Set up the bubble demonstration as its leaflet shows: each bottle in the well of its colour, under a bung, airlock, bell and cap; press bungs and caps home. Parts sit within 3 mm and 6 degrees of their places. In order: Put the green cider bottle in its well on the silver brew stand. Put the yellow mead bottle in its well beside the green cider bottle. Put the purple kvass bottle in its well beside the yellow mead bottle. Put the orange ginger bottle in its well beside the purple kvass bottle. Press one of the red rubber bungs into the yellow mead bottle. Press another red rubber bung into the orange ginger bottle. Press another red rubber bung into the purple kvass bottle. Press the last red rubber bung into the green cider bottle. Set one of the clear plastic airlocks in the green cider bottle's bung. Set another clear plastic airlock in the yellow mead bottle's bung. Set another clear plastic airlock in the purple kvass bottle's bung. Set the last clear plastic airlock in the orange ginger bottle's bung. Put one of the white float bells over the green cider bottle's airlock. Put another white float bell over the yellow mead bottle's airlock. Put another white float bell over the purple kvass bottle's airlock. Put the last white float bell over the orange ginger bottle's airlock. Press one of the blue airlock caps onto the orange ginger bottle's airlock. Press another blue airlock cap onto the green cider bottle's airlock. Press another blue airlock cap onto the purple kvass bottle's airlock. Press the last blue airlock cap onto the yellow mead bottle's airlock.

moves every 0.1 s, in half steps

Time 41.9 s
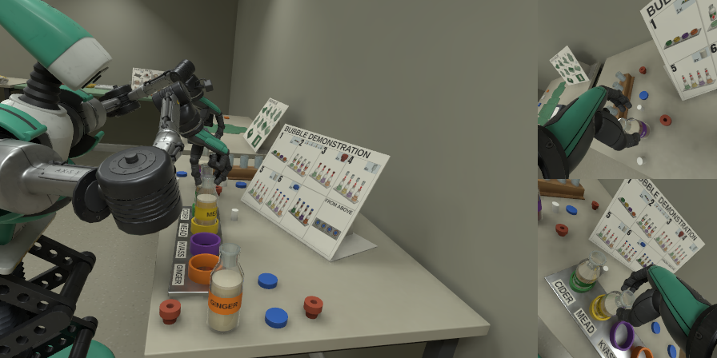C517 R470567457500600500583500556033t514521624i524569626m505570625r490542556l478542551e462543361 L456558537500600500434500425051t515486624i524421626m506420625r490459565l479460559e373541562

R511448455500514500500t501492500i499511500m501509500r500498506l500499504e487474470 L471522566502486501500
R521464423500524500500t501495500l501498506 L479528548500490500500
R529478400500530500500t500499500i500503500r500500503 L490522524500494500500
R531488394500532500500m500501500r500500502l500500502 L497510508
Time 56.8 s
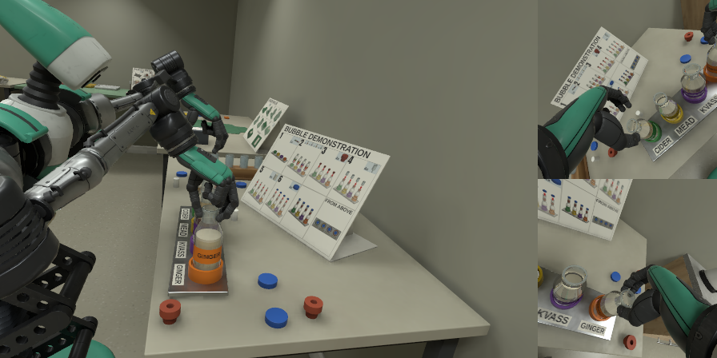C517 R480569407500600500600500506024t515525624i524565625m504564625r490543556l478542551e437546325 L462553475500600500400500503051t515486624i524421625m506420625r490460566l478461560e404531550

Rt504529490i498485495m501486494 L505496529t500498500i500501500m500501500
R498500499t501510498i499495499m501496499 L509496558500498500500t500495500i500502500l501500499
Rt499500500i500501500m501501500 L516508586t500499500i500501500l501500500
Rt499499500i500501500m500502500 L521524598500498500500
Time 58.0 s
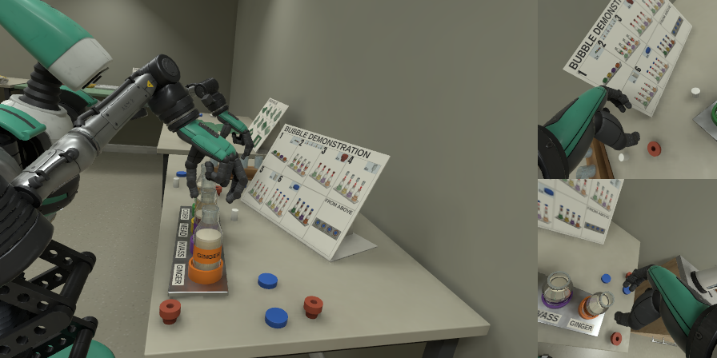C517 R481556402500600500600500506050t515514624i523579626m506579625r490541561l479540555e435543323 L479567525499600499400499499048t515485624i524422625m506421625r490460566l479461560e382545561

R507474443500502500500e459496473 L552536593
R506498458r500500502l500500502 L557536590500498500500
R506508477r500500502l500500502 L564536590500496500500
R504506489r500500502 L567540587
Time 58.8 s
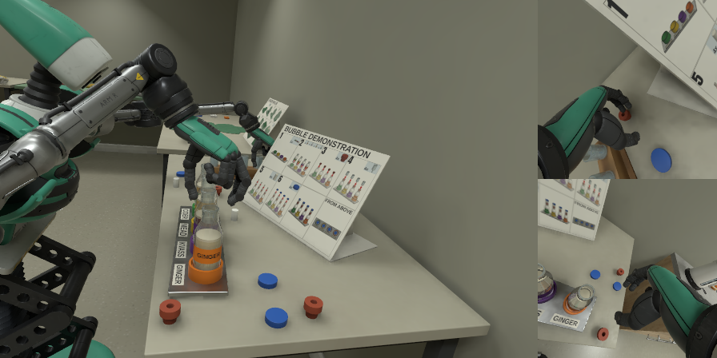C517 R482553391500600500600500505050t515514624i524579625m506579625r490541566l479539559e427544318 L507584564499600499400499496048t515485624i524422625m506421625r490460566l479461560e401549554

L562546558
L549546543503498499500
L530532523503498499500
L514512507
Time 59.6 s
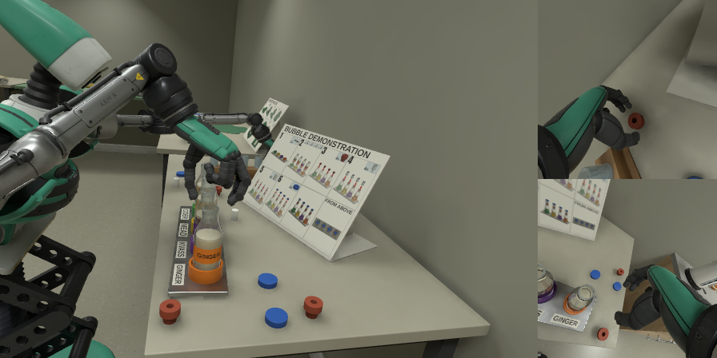C517 R482553391500600500600500505050t515514624i524579625m506579625r490541566l479539559e427543318 L518594573500600500400500494048t515485624i524422625m506421625r490460566l479461560e415551544

hold
hold
L503498499
hold
hold
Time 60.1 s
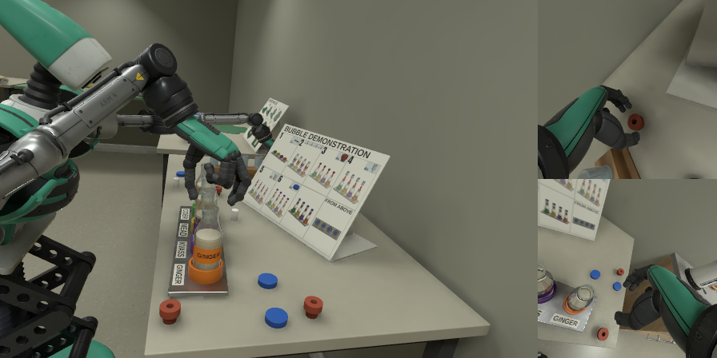C517 R482553390500600500600500505050t515514624i524579625m506579625r490541566l479539559e427543318 L518594573500600500400500494048t515485624i524422625m506421625r490460566l479461560e416551543

hold
L500510500
L503524499t500498500i500502500m500502500
L503530499t500495500i500505500m500504500
L500524500m501504500
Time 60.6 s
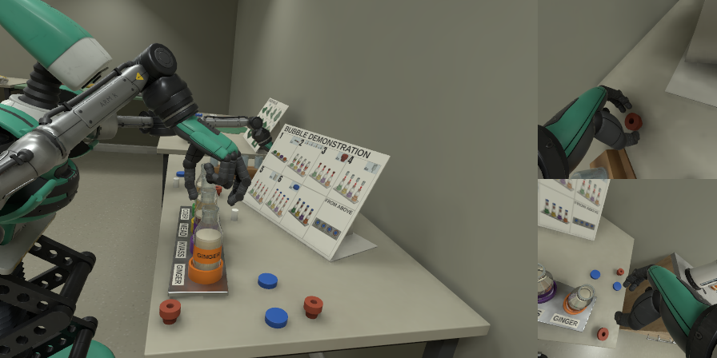C517 R482553391500600500600500505050t515514624i524579625m506579625r490541566l479539559e427543318 L518598573500600500400500494044t515483624i524424625m506423625r490460566l479461560e416553543

L500514500t500496500i500504500m501504500
Lt500496500i500504500m500504500
L500502500t500496500i500504500m500504500
Lt500496500i500504500m500504500
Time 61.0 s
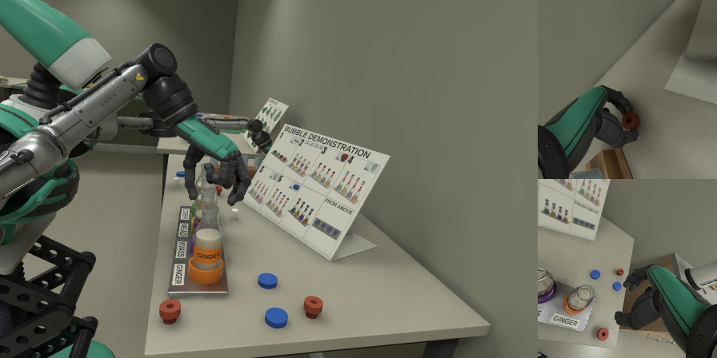C517 R482553391500600500600500505050t515514624i524579625m506579625r490541566l479539559e427543318 L518599573500600500400500494034t515478624i524430625m506428625r490460566l479461560e416554543

Lt500496500i500504500m500504500
Lt500496500i500504500m500504500
Lt500501500i500499500m500504500
Lt500494499i500502500m500502500
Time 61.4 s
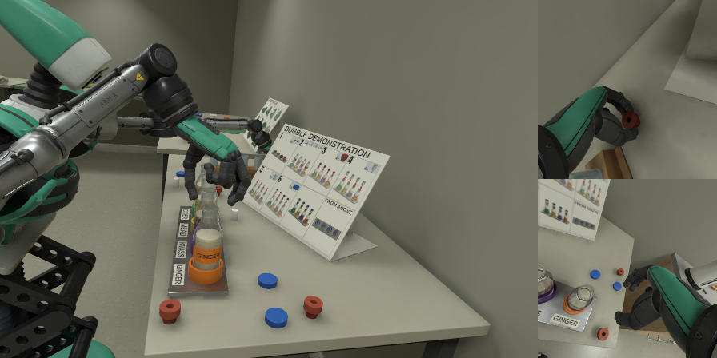C517 R482553391500600500600500505050t515514624i524579625m506579625r490541566l479539559e427543318 L518600573500600500400500494029t515476625i524432625m507432625r490460566l479461560e416554543

Lt501483495i499507498m500506497r500500498l500500498
L500498500t502478494i499510498m499508497r500500497
L500490500r500500497l501500497
L500478500i499510498m499510497r500500497
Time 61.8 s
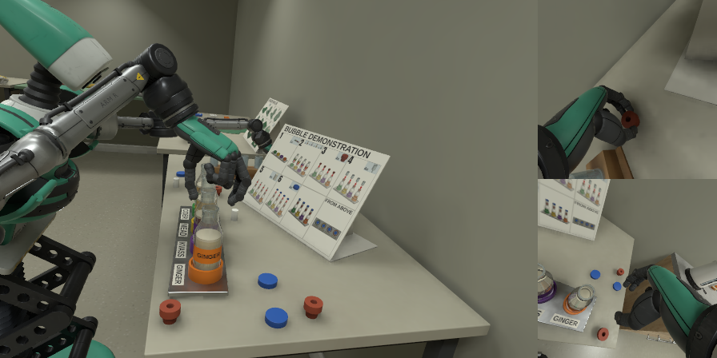C517 R482553391500600500600500505050t515514624i524579625m506579625r490541566l479539559e427543318 L518599573500600500400500494026t515473624i524433626m506432625r490460563l479461557e417553542

L499466502i498511497r500500497l501499497
L499460502t501480494m500511496r500500497
L500472500t502479494r500500497l500500498
Lr500499497l500500498
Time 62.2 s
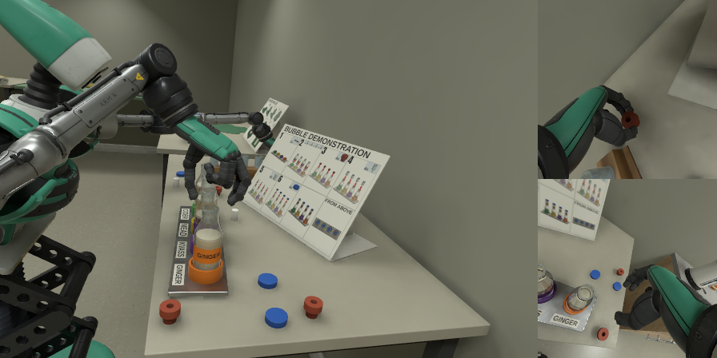C517 R482553390500600500600500505050t515514624i524579625m506579625r490541566l479539559e427543318 L518593573500600500400500494026t515473624i523433625m506432625r490460560l479460554e417551542

Lt502478493i499511497l500500498
Lt502477493m500511496r500499498l500499498
Lr500499498
Lt502476492i498512496l500499499
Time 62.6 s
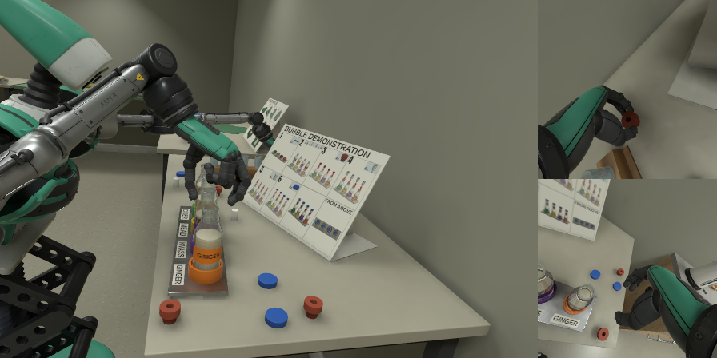C517 R482553391500600500600500505050t515514624i524579625m506579625r490541566l479539559e427543318 L519593573500600500400500494025t515473624i524433625m506432625r490459557l479460552e417551542

L497478497m500512495r500499499l500499499
L492444493t502475491r499498499
L482412485i498512496m499513495
L469400474t502474491i498513496m499513495e457460532
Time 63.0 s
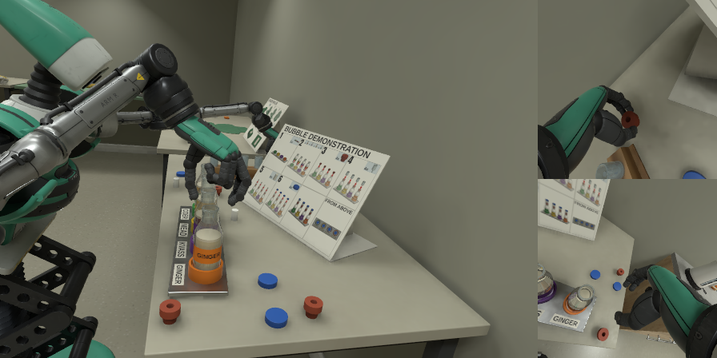C517 R482553391500600500600500505050t515514624i524579625m506579625r490541566l479539559e427543318 L516580571500600500400500494025t515473624i524434625m506432625r490457556l478459551e415547544

L453408458t502473491
L442424442
L437446425
L435464414
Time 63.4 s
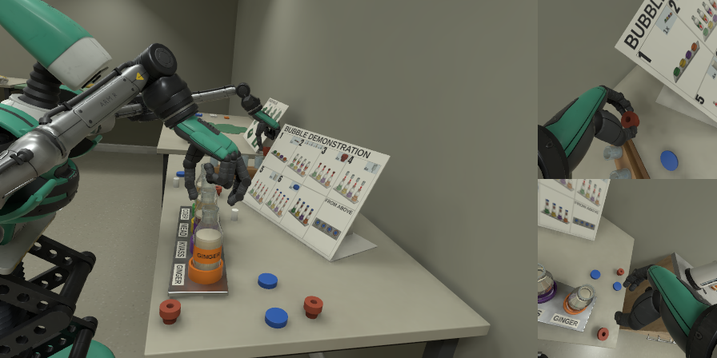C517 R482553391500600500600500505050t515514624i524579625m506579625r490541566l479539559e427543318 L505566559500600501400500494025t515473624i524434625m506432625r490457556l478459551e401542553

L438474406
L441478401
L447480399
L452484396e481490506
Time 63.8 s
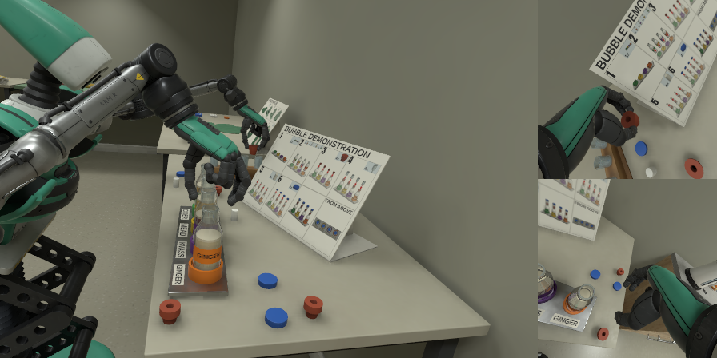C517 R482553390500600500600500505050t515514624i524579625m506579625r490541566l479539559e427543318 L493562539501600501400501494025t515473624i524434625m506432625r490457556l478459551e391543558

L459486392e489486502
L466486386
L471486382
L475486383
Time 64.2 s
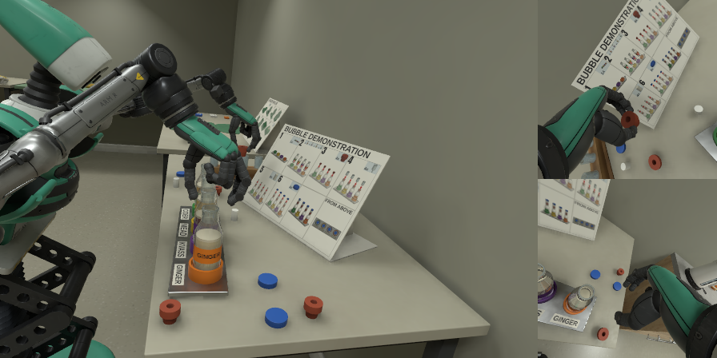C517 R482553391500600500600500505050t515514624i524579625m506579625r490541566l479539559e427543318 L486560519500600501400501494025t515473624i524434625m506432625r490457556l478459551e392540558

L476488386
L475488390e540476478
L475486390
L476486388
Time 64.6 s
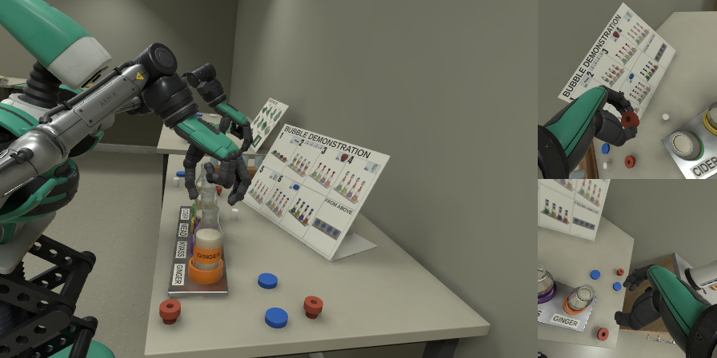C517 R482553391500600500600500505050t515514624i524579625m506579625r490541566l479539559e427543318 L481557496500600500400500494025t515473624i524434625m506432625r490457556l478459551e400536553

L478488388
L475488390
L473490391e553468451
L469492389e551464446
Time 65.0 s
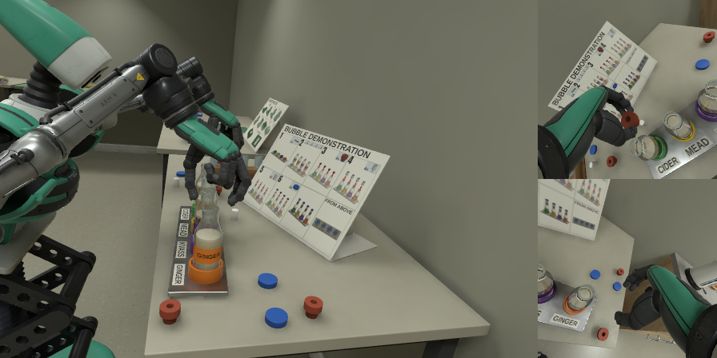C517 R482553391500600500600500505050t515514624i524579625m506579625r490541566l479539559e427543318 L475555471500600500400500494025t515473624i524434625m506432625r490457556l478459551e411531544

L469500402
L474510423
L483516452
L493510478
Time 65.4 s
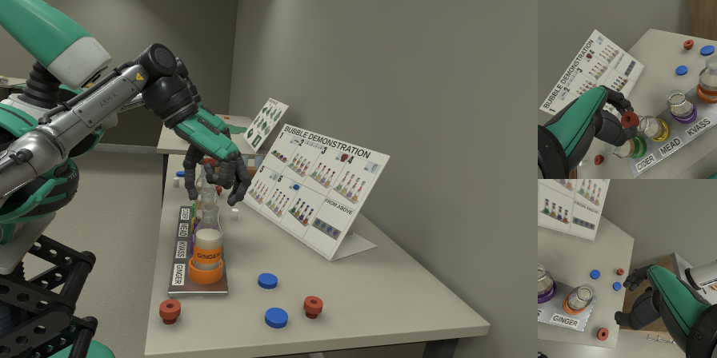C517 R482553390500600500600500505050t515514624i524579625m506579625r490541566l479539559e427543318 L470557457500600500400500494025t515473624i524434625m506432625r490457556l478459551e418527535

hold
L500500500
hold
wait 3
L499500502
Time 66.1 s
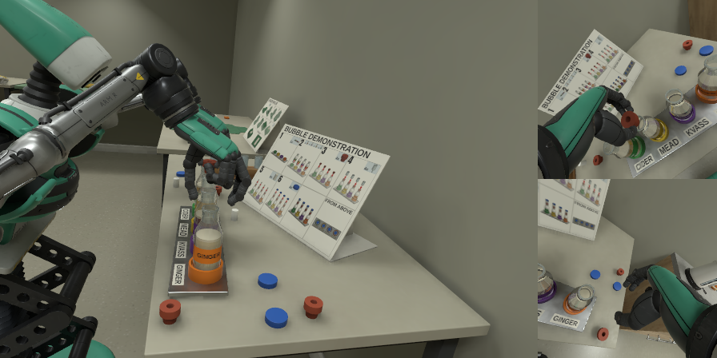C517 R482553390500600500600500505050t515514624i524579625m506579625r490541566l479539559e427543318 L470557457500600500400500494025t515473624i524434625m506432625r490457556l478459551e419527535

hold
L497500501
hold
hold
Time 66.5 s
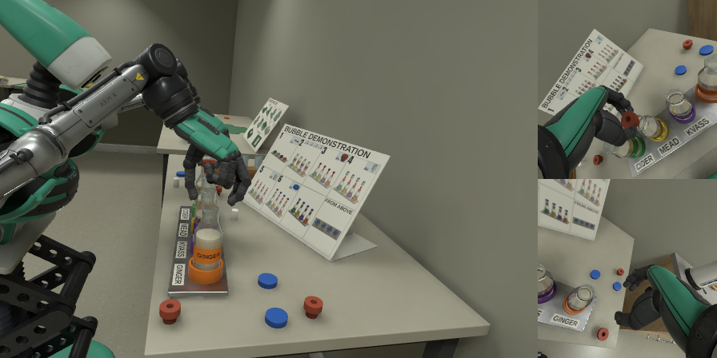C517 R482553390500600500600500505050t515514624i524579625m506579625r490541566l479539559e427543318 L470557457500600500400500494025t515473624i524434625m506432625r490457556l478459551e419527535

L501504498t503469488i498516495m500516493
L501510498t504465485i497518494m500518492
L499516497t504464485i497519494m500519492
L498518499
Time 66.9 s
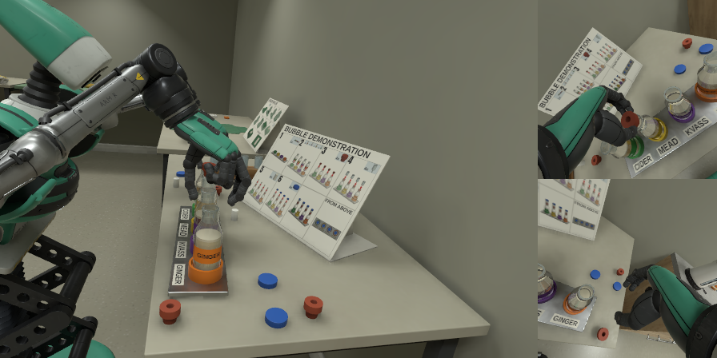C517 R482553390500600500600500505050t515514624i524579625m506579625r490541566l479539559e427543318 L470560456500600500400500494025t515473624i524434625m507433625r490457556l478459551e419528535

L500520500t504464484
L500518500500506500500
L498510499500538500500
L498504499500574500500e470532543
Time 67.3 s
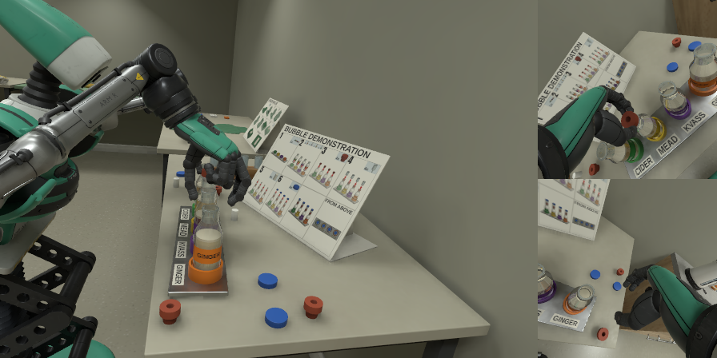C517 R482553390500600500600500505050t515514624i524579625m506579625r490541566l479539559e427543318 L470563456500600501401500511024t515473624i524434625m507432625r490457556l478459551e418531537

L497498501500594500500
L497498503498598499500
L499498502498600499500
L500500500498594499500
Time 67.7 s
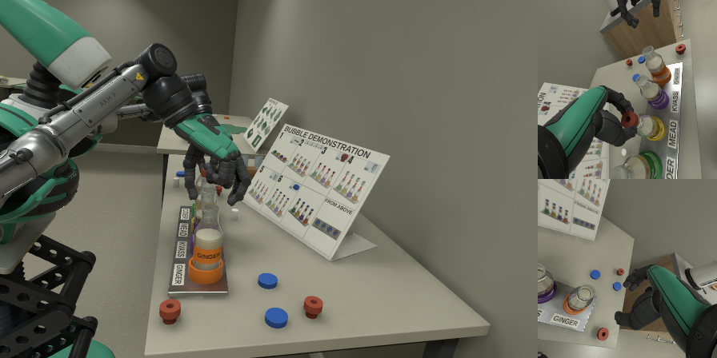C517 R482553391500600500600500505050t515514624i524579625m506579625r490541566l479539559e427543318 L469563457500600501424499565024t515473624i524434625m507432625r490457556l478459551e414539544

L500512500498562499500
L500528500e499518504
L499536502t505464484i497518493m498519491
L499540502t504463484m498518493
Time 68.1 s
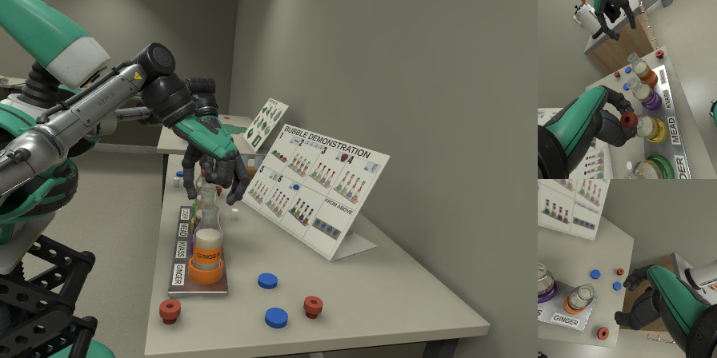C517 R482553390500600500600500505050t515514624i524579625m506579625r490541566l479539559e427543318 L470564456502600499445502583024t515473624i523435625m506433624r490457556l478459551e414543545

hold
L501534503
hold
L503526503
L503512503
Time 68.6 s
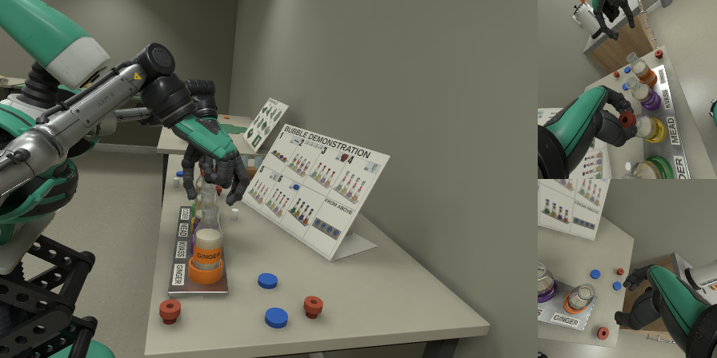C517 R482553390500600500600500505050t515514624i524579625m506579625r490541566l479539559e427543318 L469565456502600500445501583023t515472624i523436624m505433624r490457556l478459551e414544545

L503496503
L501488503
L499484502
L498484499
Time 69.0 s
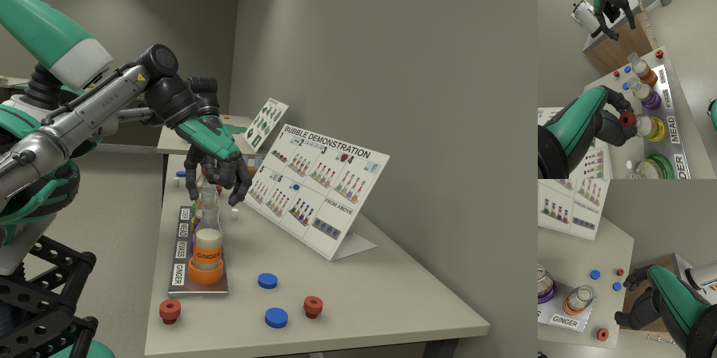C517 R483553391500600500600500505050t515514624i524579625m506579625r490541566l479539559e428544318 L470563457500600500445500583023t515472624i523436625m505432625r490457556l478459551e414543544

hold
hold
hold
R493508491500488500500t500501500 L498504499
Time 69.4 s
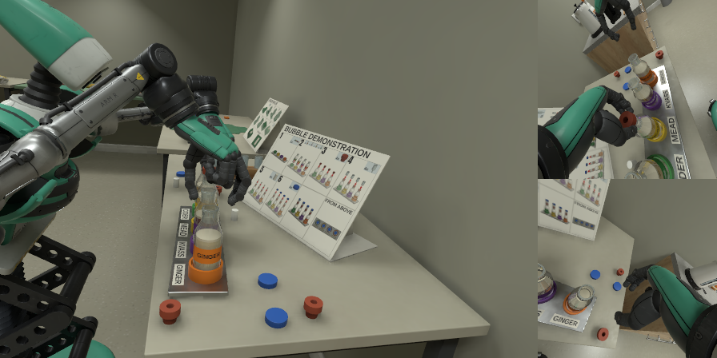C517 R482553391500600500600500506050t515514624i524579625m506579625r490541566l479539559e427543318 L470563456500600500445500583023t515472624i523436625m505432625r490457556l478459551e415543544

R483520481500476500500t500506500i500497500m500498500r500500499l500500499 L494508498t503472490i499512496m500514495
R476538472500466500500t500501500i500499500m500500501r500500501l500499500 L494508498t501490498i500504499m500505499
R475554470502464501500m500499500r500500501 Lt500501500i500499500m500499500
R476566471502464501500l500500501 L500500500
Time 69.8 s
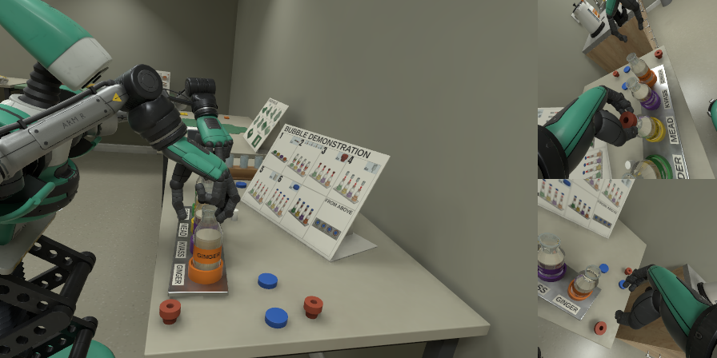C517 R478562385500600500596500529047t515516624i524578625m506579625r490541566l479539559e413546312 L469564456500600500445500583027t516475624i524434625m505431625r490457556l478459551e414543544

R478570471500464500500 Lt500501499i499498500m500498500
R478572471500462500500 Lt500501500i499498500m500498500
R478574471500462500500e419508491 L500496500t500506500i500494500m500494500r500501501l500501501
R478580471502464501500 L501470504t500512500i500489500m501490500r500501502l501502503
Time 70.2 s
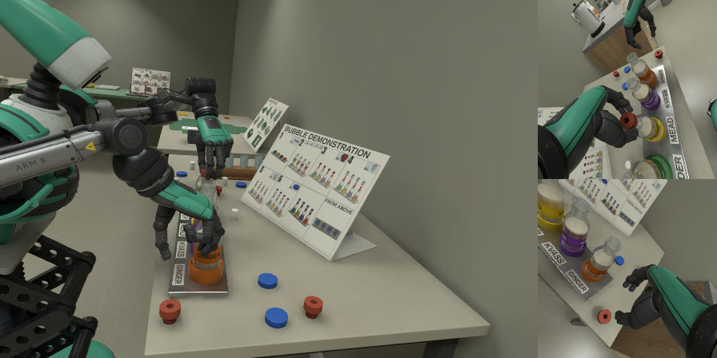C517 R473577380500600500585500553048t515515624i524578625m506578625r490541566l479539560e395547309 L469563456500600500445500583036t515479624i523430625m505426625r490458556l478459551e414543544

R478582471502464501500 L498446516500496500500t500509500m501493500r500502506l501502505
R481580474500470500500 L497450550500484500500t500504500i500495500m501497500r500501504
R485568482500478500500 L497470586500470500500r500501506e446488540
R490544492500488500500 L496498609500464500500r500501505l500500502e427500551
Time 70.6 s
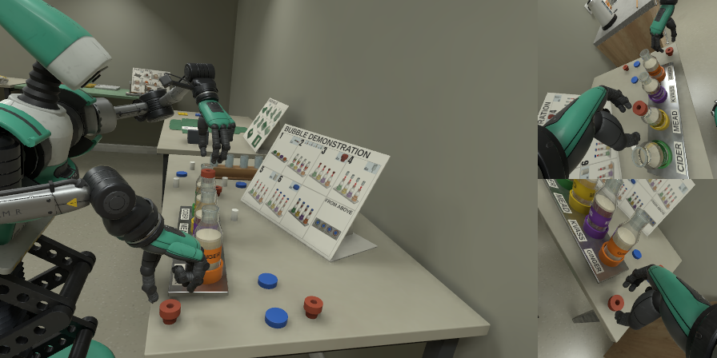C517 R470592375499600501573500568048t515515624i524578625m506578625r490541566l479539560e385547309 L469555468500600500433500575049t515485624i523422625m506421625r490460563l479461556e409540548

R495518496 L495516611500462500500i501499500r500501503e424510548
L496532609500464500500r500500502l500500502e422516542
L496536609502464501500
L495538611502464501500l501500502
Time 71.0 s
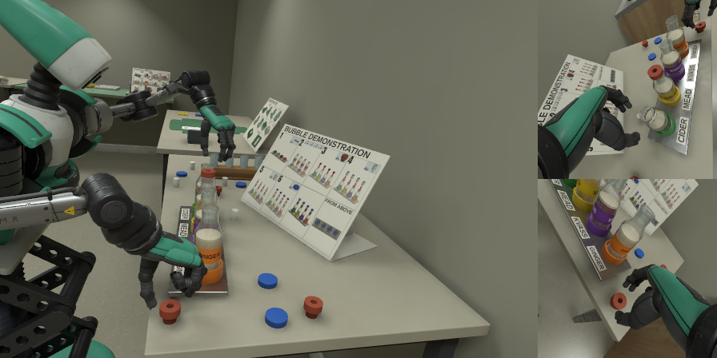C517 R469593375499600501573500569048t515515624i524578625m506578625r490541566l479539560e383547309 L468561491500600500416500555049t515485624i524422625m506421625r490460566l478461558e393543558

L494536608499462502500
L494536608500464500500
L493538606502464501500
L494546602502466501500
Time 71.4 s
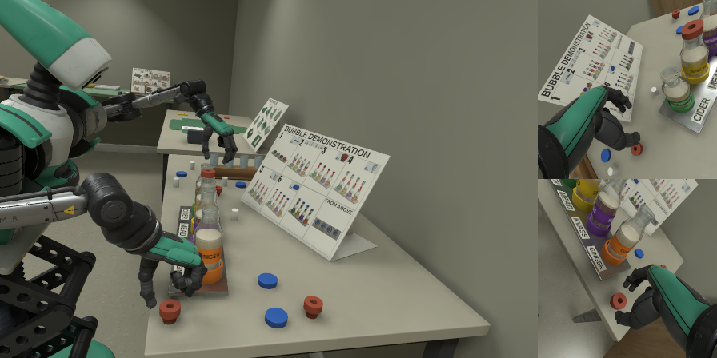C517 R469593375499600500573500569048t515515624i524578625m506578625r490541566l479539560e383547309 L467569513500600500405500532049t515485624i524422625m506421625r490460566l479461559e377547562

L497556594500468500500
L496574583500472500500
L496588566502476501500
L496588541502484501500
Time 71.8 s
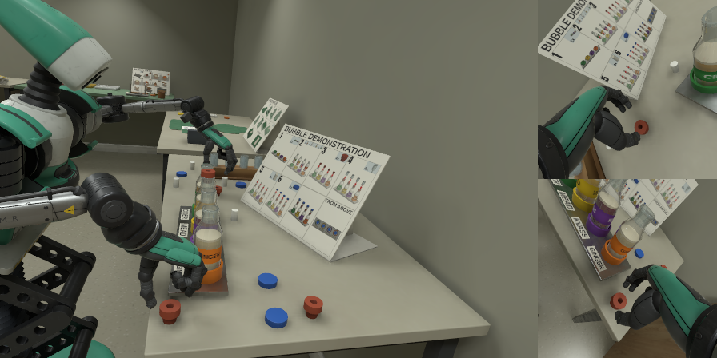C517 R469593375499600500573500569048t515515624i524578625m506578625r490541566l479539560e383547309 L467583528500600500401500515049t515485624i524422625m506421625r490460566l479461559e366549563

L499574521
L499544508
L499518502
L501504498
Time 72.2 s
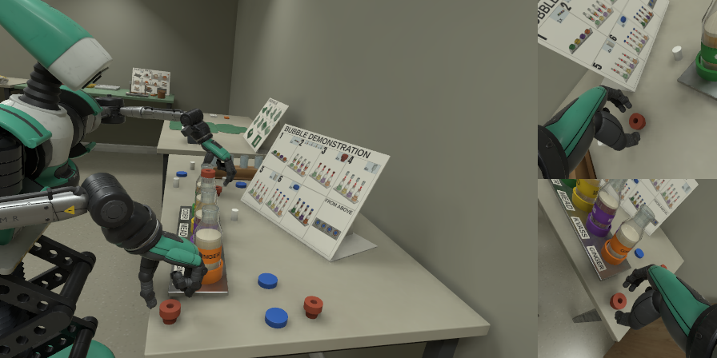C517 R469593375499600500573500569048t515515624i524578625m506578625r490541566l479539560e383547309 L467593531500600500401500512049t515485624i524422625m506421625r490460566l479461559e363551563

L501500498500498500500
hold
hold
R501512503
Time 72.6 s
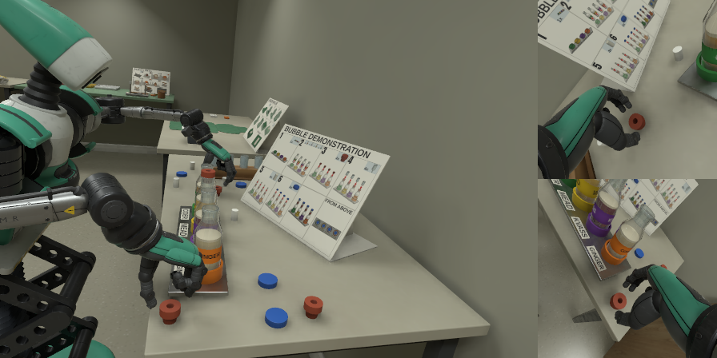C517 R469593375500600500573500569048t515515624i524578625m506578625r490541566l479539560e383547309 L467593530500600500401500511049t515485624i524422625m506421625r490460566l479461559e364551563

R501524503t500503500i500497500m500497500
R502528501t500505500i500495500m500495500
R500524500i500495500m500495500
R498516499t500504500i500495500m500495500
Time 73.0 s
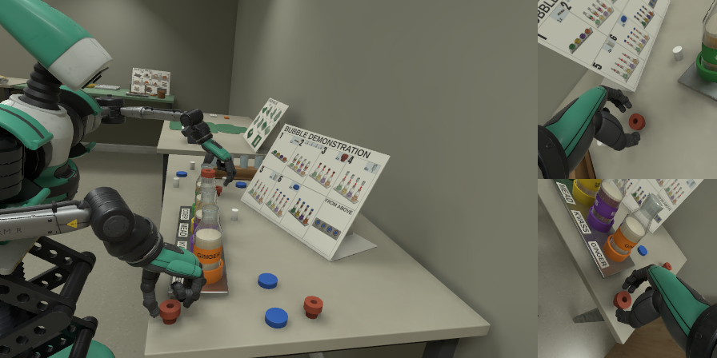C517 R470599375499600500573500569038t515520624i524573625m506573625r490541566l479539560e384547309 L467593530500600500401500511049t515485624i524422625m506421625r490460566l479461559e364551563

Rt500503500i500495500m500495500
R500500500t500503500i500495500m500495500
Rt500503500i500495500m500495500
Rt500503500i500495500m500495500
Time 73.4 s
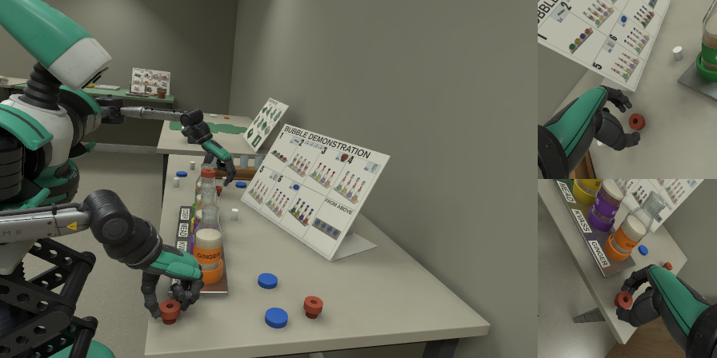C517 R470599375499600500573500569029t515523624i524567626m506567625r490541566l479539560e384546309 L467593530500600500401500511049t515485624i524422625m506421625r490460566l479461559e364551563

Rt499500500i500494500m501500500
Rt500504499i500497499m500498499
Rt501515497i499494498m500493498r500500497l500500498
Rt502522495i499492497m499490497l501500497
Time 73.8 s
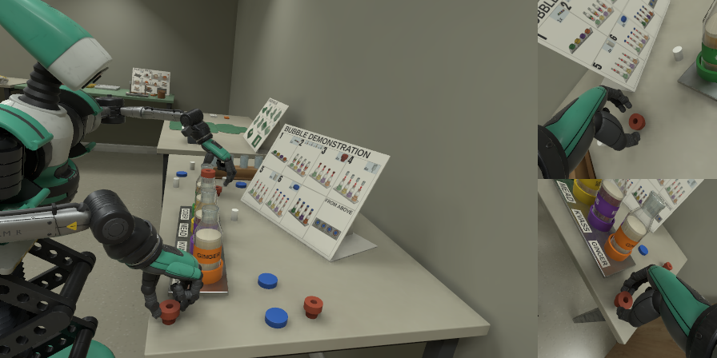C517 R470599375499600500573500569026t515524624i524565625m506566625r490541565l479539559e384546309 L467593530500600500401500511049t515485624i524422625m506421625r490460566l479461559e364551563

R500498500t502520495r500500497
R497490501t502520495i498490497m499490496r500500497l501501497
R497480501m500489496r500500497
R500468500t502521494i498489497r500500497l500500498
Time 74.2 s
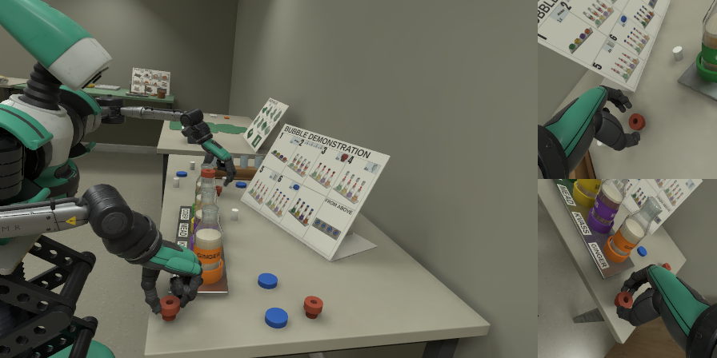C517 R469597375500600500573500569025t516525624i523565625m506566625r490541561l479540556e384546309 L467593530500600500401500511049t515485624i524422625m506421625r490460566l479461559e364551563

R500464500r500500497l500500498
R500474500t501522494l500500498
R500488500t501523493m500489495r500501497l500501498
Rl500501498
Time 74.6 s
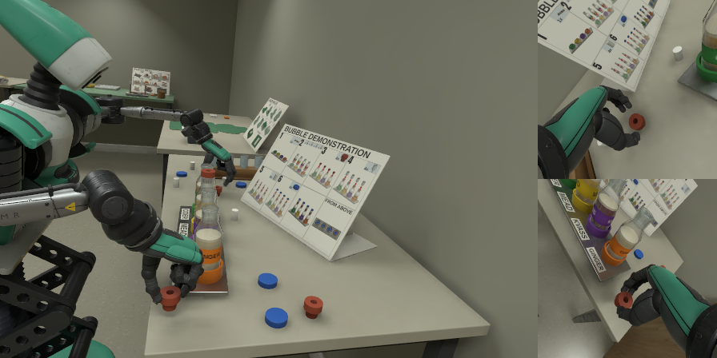C517 R469592375500600500573500569025t515525624i524564625m506566625r491541558l479540553e384547309 L467593530500600500401500511049t515485624i524422625m506421625r490460566l479461559e364551563

hold
R500496500t502524493i498488497m499488496r499501499l500501499
R501468504500498500500i498488496m499488495l500501499
R504438514500496500500t502525492m499487495r499501499e524510498
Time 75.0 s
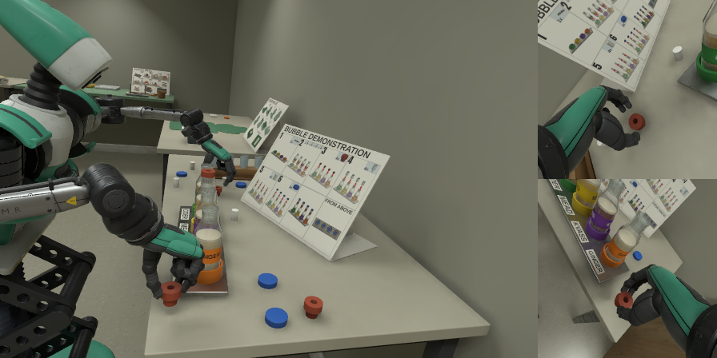C517 R470588376500600500572500569025t515525624i523564625m506566625r490542557l478542551e384547309 L467593530500600500401500511049t515485624i524422625m506421625r490460566l479461559e364551563

R507416528498492499500r500501499
R511410540500488500500t502527491i498487496
R516408552500484500500t502528490m500486494
R517412561500480500500
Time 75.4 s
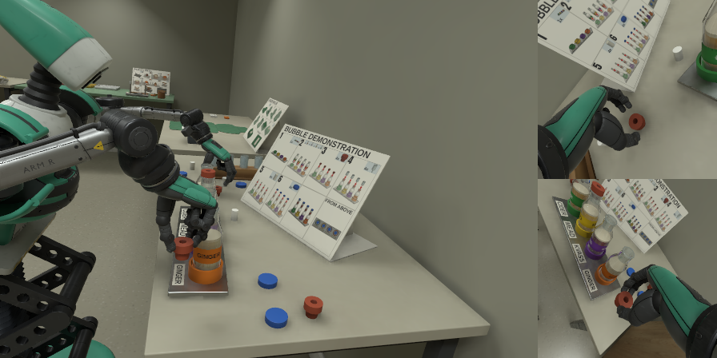C517 R472570385500600500565500576025t515525624i523564626m506566625r490543556l478542551e397547309 L467593530500600500401500511049t515485624i524422625m506421625r490460566l479461559e364551563

R517418567500478500500t502527491i498486495
R518424574500476500500
R520434581500476500500
R521450584500476500500e606482548
